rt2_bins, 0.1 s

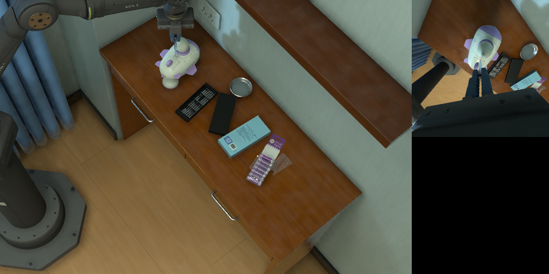R 369 -599 231, 0 0 -100, 20 -98 0, 7. Camera -712 -754 1701, 45 1 -89, 11 -99 4

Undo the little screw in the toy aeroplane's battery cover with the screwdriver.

0 128 128 128 128 128 87 255
